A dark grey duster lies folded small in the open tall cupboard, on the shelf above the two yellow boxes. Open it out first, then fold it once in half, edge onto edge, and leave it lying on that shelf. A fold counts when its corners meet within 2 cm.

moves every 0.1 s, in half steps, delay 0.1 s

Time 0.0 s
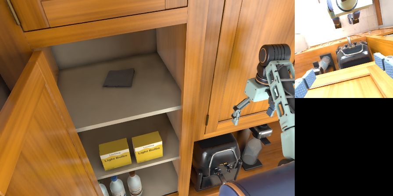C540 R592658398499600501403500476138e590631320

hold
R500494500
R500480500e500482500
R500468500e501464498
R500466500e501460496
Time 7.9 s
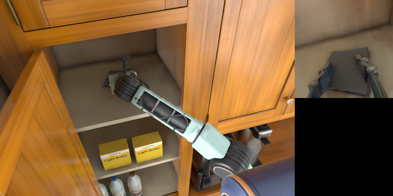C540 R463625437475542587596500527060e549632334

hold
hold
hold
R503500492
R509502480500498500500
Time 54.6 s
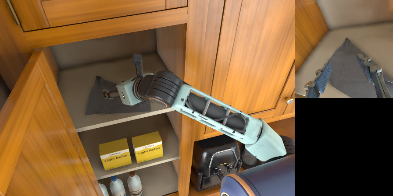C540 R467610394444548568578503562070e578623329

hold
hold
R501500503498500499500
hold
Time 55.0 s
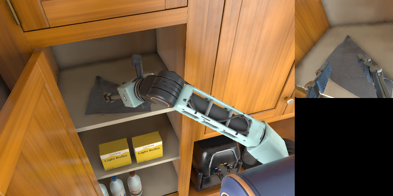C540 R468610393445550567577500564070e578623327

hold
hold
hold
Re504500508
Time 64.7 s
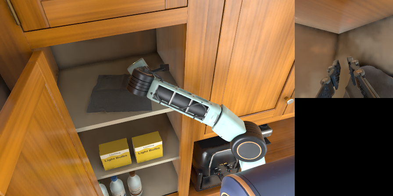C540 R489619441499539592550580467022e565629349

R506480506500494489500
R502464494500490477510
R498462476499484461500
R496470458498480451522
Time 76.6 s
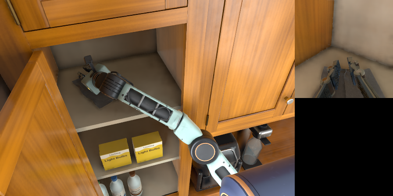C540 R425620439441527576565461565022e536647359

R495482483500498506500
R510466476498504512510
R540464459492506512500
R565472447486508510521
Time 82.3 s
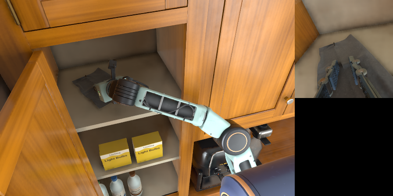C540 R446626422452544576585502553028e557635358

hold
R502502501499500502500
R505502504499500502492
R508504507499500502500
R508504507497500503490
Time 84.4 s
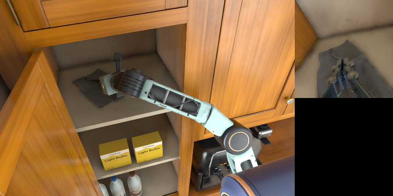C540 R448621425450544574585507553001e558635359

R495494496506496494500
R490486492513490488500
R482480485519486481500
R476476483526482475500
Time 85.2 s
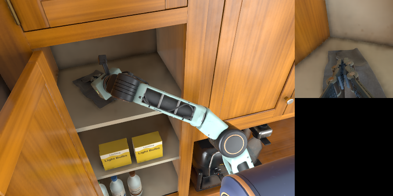C540 R441617419446538575572475565001e553636357

R471518479515482480500
R478520484510486484500
R485518488506490489500
R490514492503494492500
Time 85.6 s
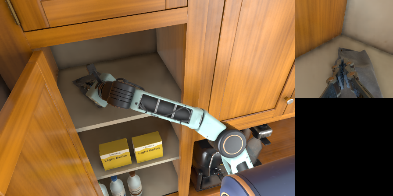C540 R435620415442538572558457569001e553636357

R495508496
hold
R501500503500498500500
Re499504508
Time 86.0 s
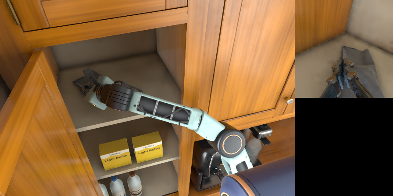C540 R434622414441539571554454570001e553636357

R500500500
hold
hold
hold
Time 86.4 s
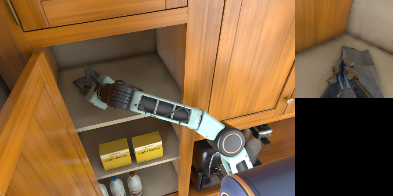C540 R434622414440539570554454571001e553637358

hold
R492496497
R487494493501498498500
R484502492
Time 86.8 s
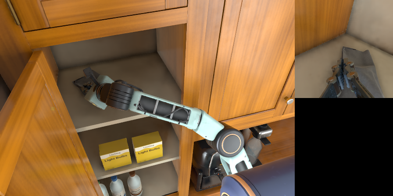C540 R433621413440539570553454571001e552637358

R487508495500498500500
R492506497
R498502499
hold
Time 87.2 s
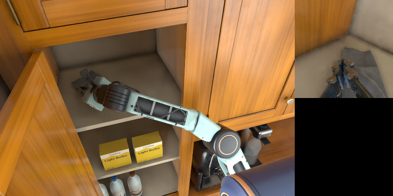C540 R431622412439539569552454572001e549638358

hold
R500496500500498500520
R500492500
R498490499
R495494496
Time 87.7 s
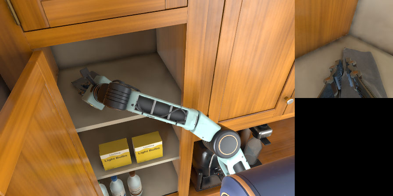C540 R431621412439539569552454572018e549638358

R492496493
R491498490502500501500
R489500490
R489496490501500503500
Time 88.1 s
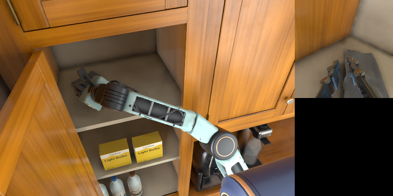C540 R429621410439538569552453572021e547639357

R496480488500502511500
R507462486498504516523
R539458473492508516500
R564466461484510516540
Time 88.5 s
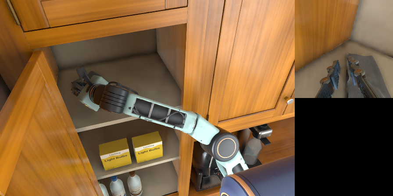C540 R429615408437534570557459571026e547638355

R580476454479510512536
R584484453476510508540e562468479
R582488454475510506532
R581490456473510505540
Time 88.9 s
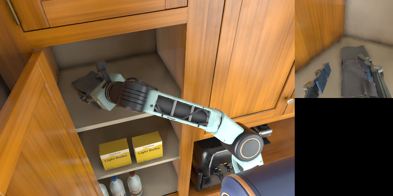C540 R446610398439540569565475572079e561631350

R584488455475510506527
R582490454475510504529
R571492459477508505500
R561494466480508503518
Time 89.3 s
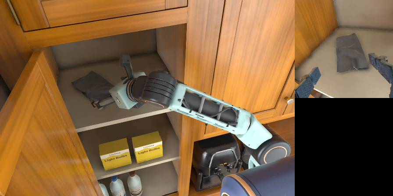C540 R464608389442549565571492570126e574626342

R547498476487506502500e525494483
R532498482489504500500
R520500492
hold
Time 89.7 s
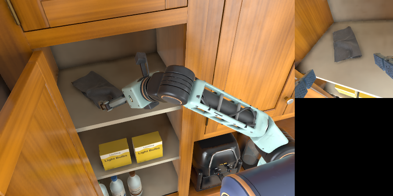C540 R472606384443554562574500568138e580624337

hold
hold
hold
hold
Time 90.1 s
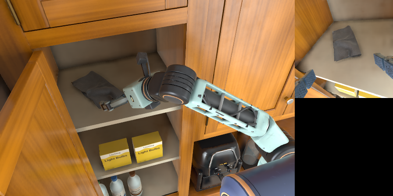C540 R473607384443554562574500567138e580624337

hold
hold
hold
hold
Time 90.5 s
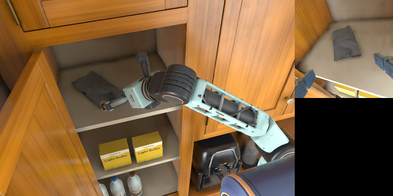C540 R473607384444554562574500567138e580624337

hold
hold
hold
hold
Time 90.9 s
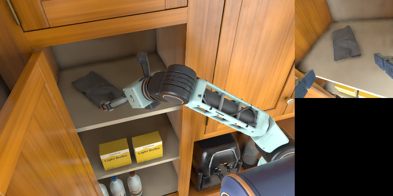C540 R473607384444554562574500567138e580624337

done
